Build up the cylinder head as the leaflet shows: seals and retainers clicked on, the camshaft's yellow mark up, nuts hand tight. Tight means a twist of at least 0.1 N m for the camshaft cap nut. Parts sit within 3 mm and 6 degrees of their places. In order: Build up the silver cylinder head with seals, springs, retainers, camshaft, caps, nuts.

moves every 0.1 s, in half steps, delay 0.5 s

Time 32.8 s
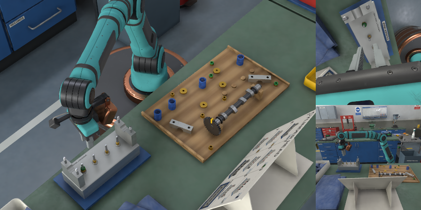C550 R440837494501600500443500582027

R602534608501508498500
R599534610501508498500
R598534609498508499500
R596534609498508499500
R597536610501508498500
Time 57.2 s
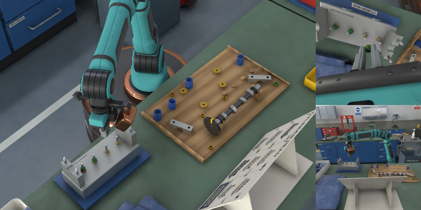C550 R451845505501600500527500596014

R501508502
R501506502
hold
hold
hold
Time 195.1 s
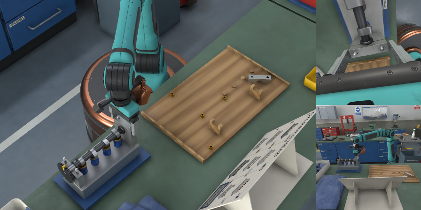C550 R466851520500600500430500572093

R622520580499478499500
R623520580500478497500
R624520581500476497500
R626522581502476499500
R627522580502476499500
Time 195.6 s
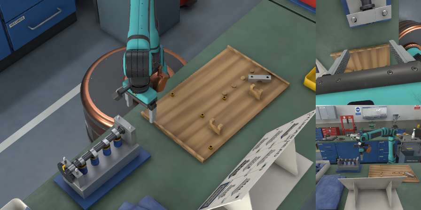C550 R482847530500600500427500568096

R628522579502476499500
R627524578501476497500
R626524578499476498500
R626524578499474498500
R625524579499474498500
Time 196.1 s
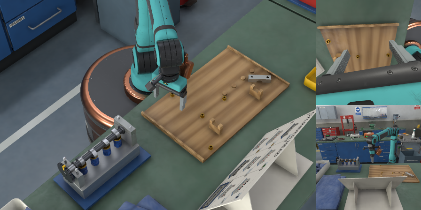C550 R506851545500600500417500556096

R625524580501474497500
R624524579502476499500
R626522580502476499500
R625522577501476497500
R625522575501476497500
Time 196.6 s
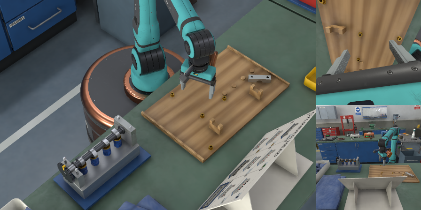C550 R531856559500600500409500542096

R626522576501476498500
R629522579500476498500
R628522581500478498500
R629524580500480498500
R625526576502484498500
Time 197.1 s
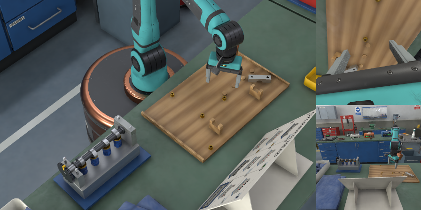C550 R555861574500600500403500526096

R607528563
R575532546502494498500
R543528530
hold
R509508507
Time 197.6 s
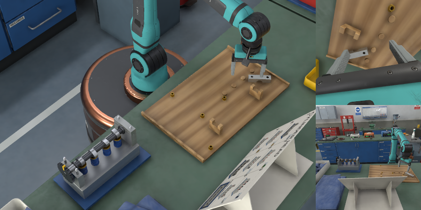C550 R580866589500600500401500512096

hold
R500500502500500500500
hold
hold
R498508500
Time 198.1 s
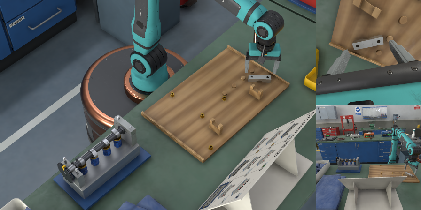C550 R592872596500600501400500508096

R498518502
R498530502
R498538504
R500538504
R500532502
R498520502
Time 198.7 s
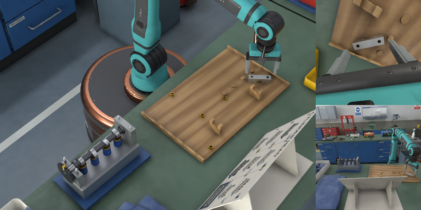C550 R592873596500600501400500508096

R498510500
hold
R500500500500502500460
R500498502500502500460
R498498502500500500460
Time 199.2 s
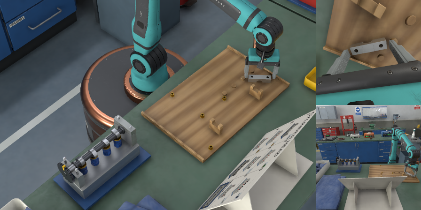C550 R592880597500600501400500508096

R498498502500500500490
R498494502500500500490
R498480502500500500490
R498462500
R498448502
